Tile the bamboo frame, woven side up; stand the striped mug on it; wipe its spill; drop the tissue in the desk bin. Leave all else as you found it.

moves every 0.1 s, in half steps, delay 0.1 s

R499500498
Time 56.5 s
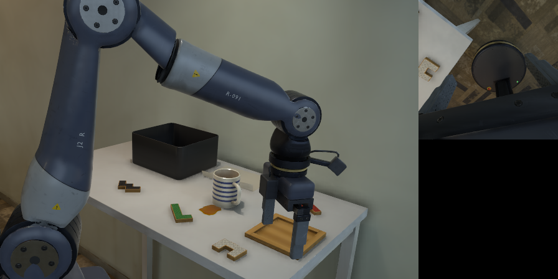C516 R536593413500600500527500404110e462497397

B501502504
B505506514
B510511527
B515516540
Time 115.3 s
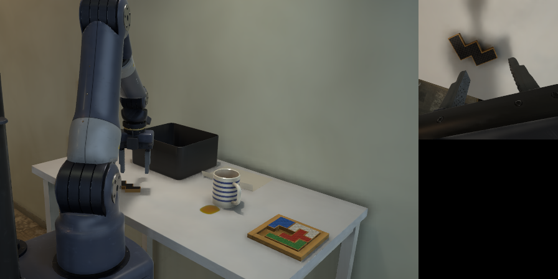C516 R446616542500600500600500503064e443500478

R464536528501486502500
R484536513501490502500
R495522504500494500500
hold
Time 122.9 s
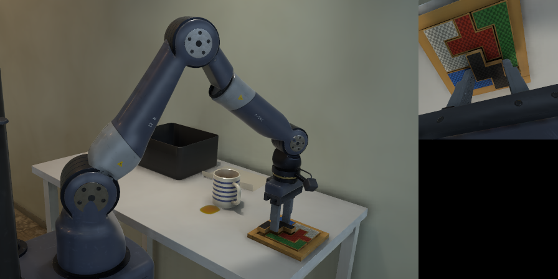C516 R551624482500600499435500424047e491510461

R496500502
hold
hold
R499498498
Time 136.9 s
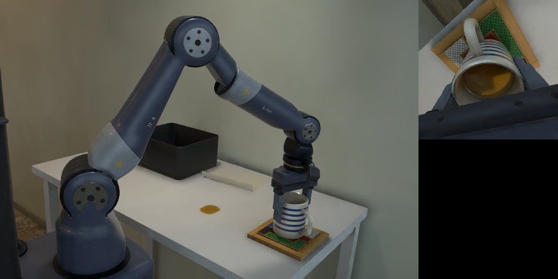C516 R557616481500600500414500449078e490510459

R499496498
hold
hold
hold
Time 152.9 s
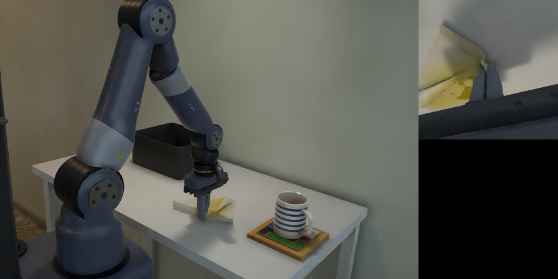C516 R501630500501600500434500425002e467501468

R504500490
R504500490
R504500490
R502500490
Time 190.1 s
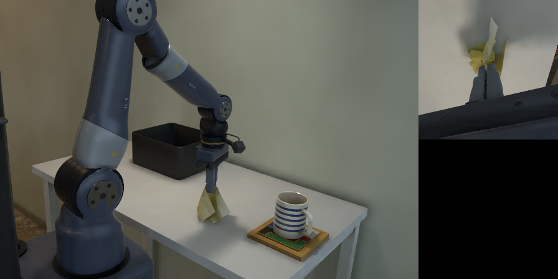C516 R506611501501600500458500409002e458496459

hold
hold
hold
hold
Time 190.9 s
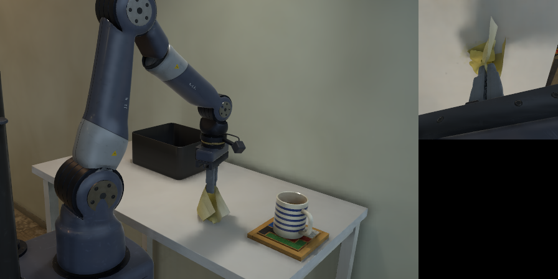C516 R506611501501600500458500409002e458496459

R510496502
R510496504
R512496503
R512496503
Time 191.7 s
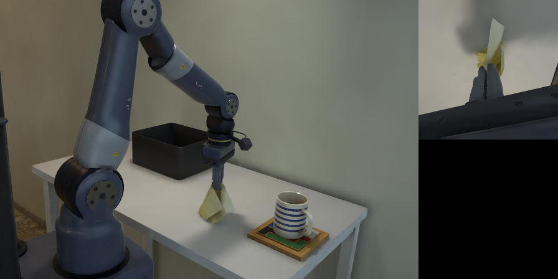C516 R511609503501600500458500409002e460497460

R511496506
R511494506
R510494504
R507498501
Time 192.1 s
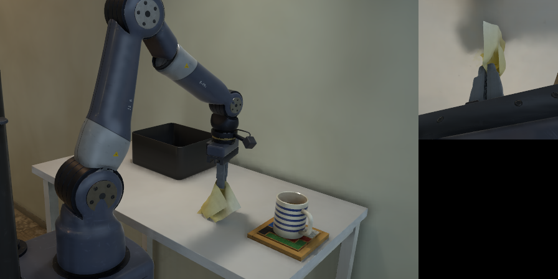C516 R513608504501600500458500409002e462498461

R504498500
hold
hold
R500500500
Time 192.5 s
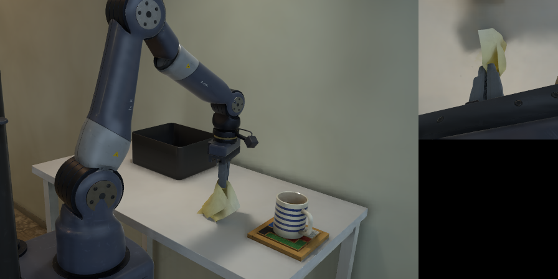C516 R514608505501600500458500409002e462498461

R500498500
R500492500
R499482498
R498472501
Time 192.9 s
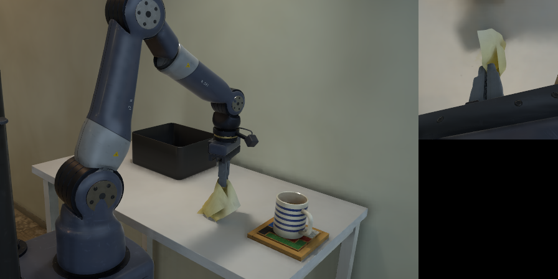C516 R514607505501600500458500409002e462498461

R498466501
R498460501
R499456503
R499452503
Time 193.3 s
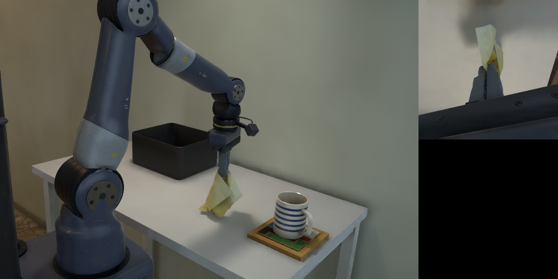C516 R514599505501600500458501409002e459497459

R501452502
R499452503
R498456505
R495458509
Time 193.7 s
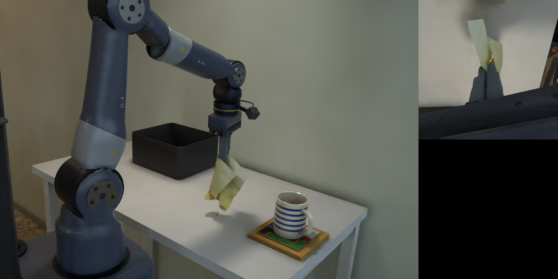C516 R514589506501600500458500409002e455495456

R495458513
R491460519
R488462523
R485466526
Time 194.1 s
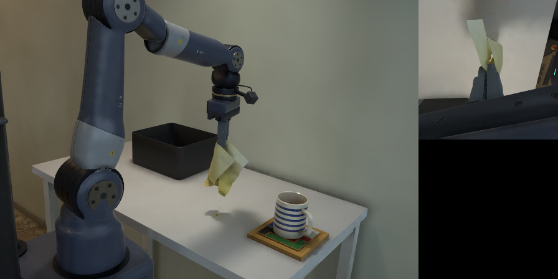C516 R512580510501600500458500409002e453495455

R484470529
R483472531
R484474533
R484474533
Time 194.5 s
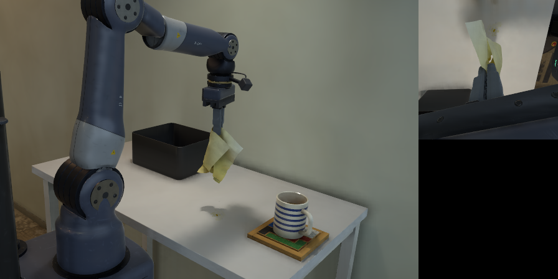C516 R508573516501600500458500409002e452495456

R482474534
R483476531
R487480525
R489484520
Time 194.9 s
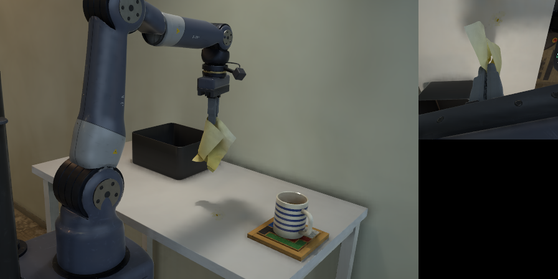C516 R505568524501600500458500409002e453495458

R490488513
R494492507
hold
hold
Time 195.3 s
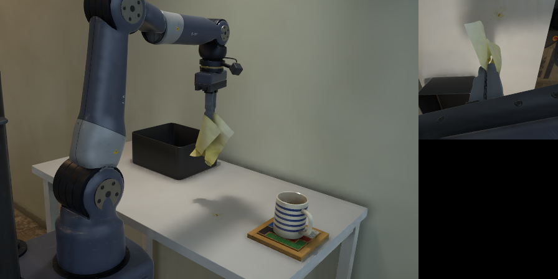C516 R503566527501600500458500409002e453496459

hold
hold
hold
hold
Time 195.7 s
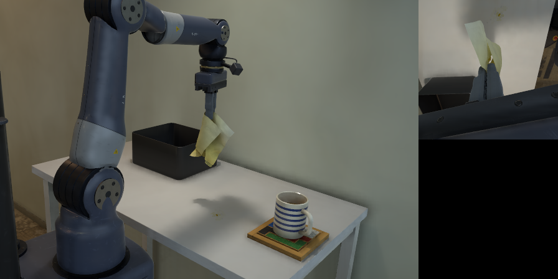C516 R503566527501600500458500409002e453496459

hold
hold
hold
hold
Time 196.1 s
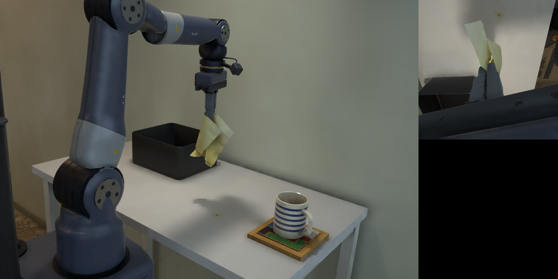C516 R503566526501600500458500409002e453496459

hold
hold
hold
hold
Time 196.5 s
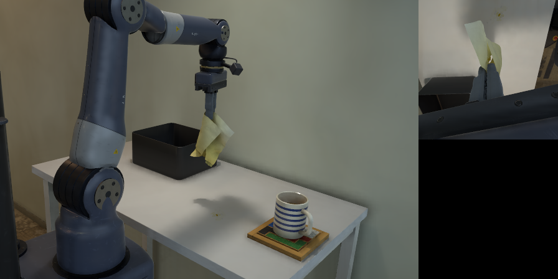C516 R503566526501600500458500409002e453496459

hold
hold
hold
hold
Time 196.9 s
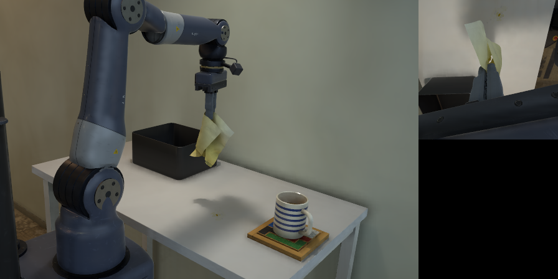C516 R503566526501600500458500409002e453496459

hold
hold
R498502496
R496508495
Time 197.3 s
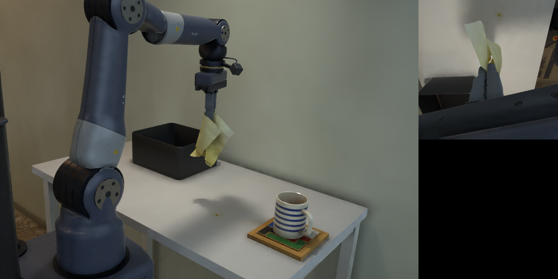C516 R503566526501600500458500409002e453496459

R491512493
R488516492
R485520489
R482524488
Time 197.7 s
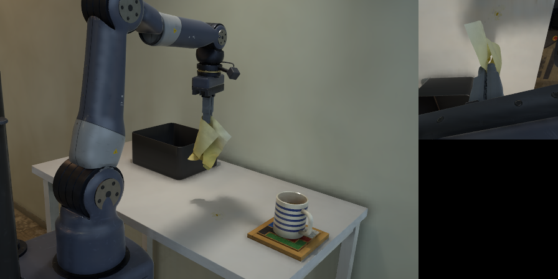C516 R501569525501600500458500409002e452495458

R479526487
R477530488
R477530488
R479528487
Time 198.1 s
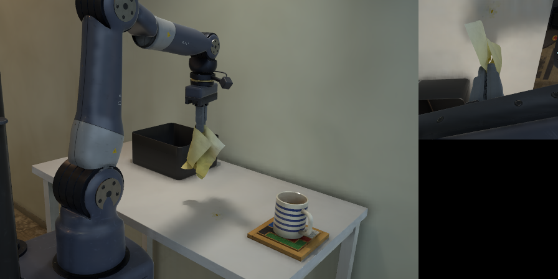C516 R496576523501600500458500409002e450495456

R479528487
R477528488
R479530487
R481532486
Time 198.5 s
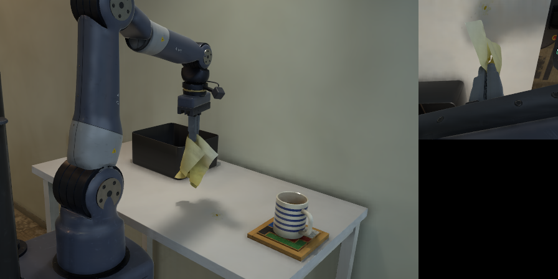C516 R492582521501600500458500409002e448494454

R485532489
R486534488
R491534489
R495536489
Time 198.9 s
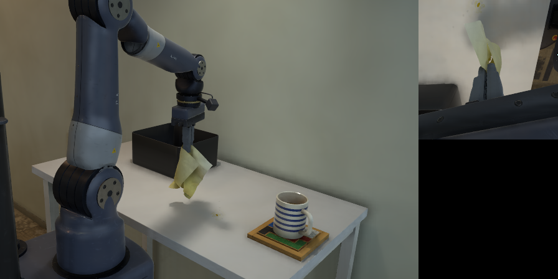C516 R488590518501600500458500409002e447494454

R501536491
R505536491
R508538492
R510536493
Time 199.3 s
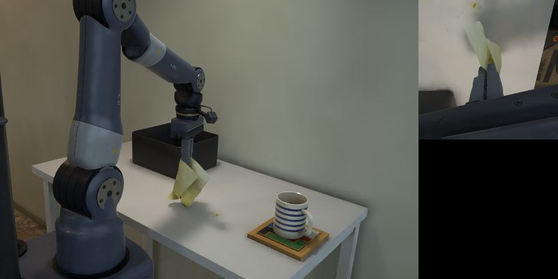C516 R489598516501600500458500409002e449495456

R512534493
R512536493
R513536495
R512536493
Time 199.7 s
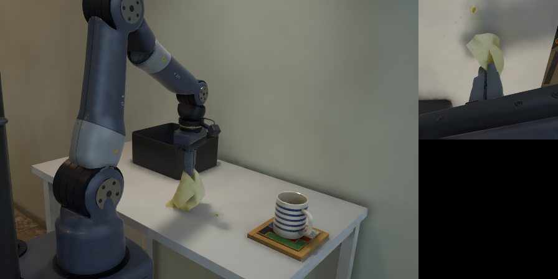C516 R491606515501600500458500409002e452496460

R512536493
R512536493
R515534494
R514534492
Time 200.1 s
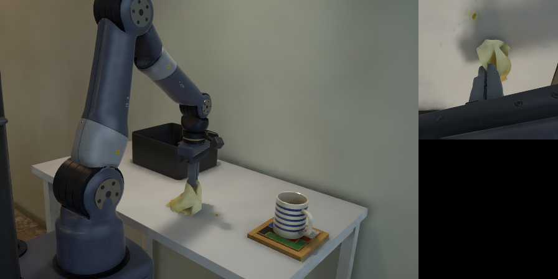C516 R494614514501600500458500409002e456497464

R512532493
R510530493
R509526496
R507522497
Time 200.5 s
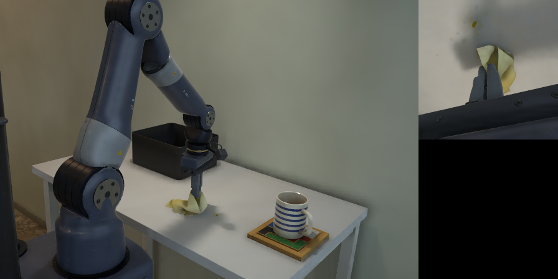C516 R496621513501600500458500409002e461499468

R505516496
R503510497
R501504497
hold
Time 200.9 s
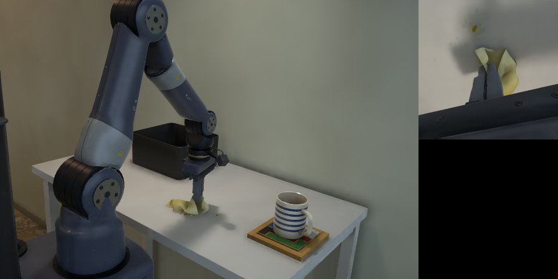C516 R497624513501600500458500409002e463500470

hold
R503500497
R507500497
R509500496
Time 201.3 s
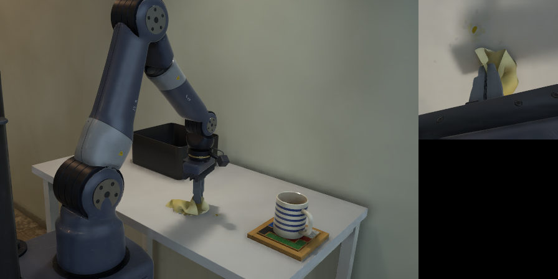C516 R498624512501600500458500409002e463500471

R508502494
R510502493
R511502495
R509502496
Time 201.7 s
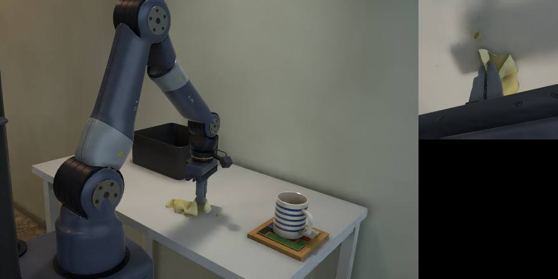C516 R500625511501600500458500409002e464501471

R508502494
R510500493
R511500495
R511500495
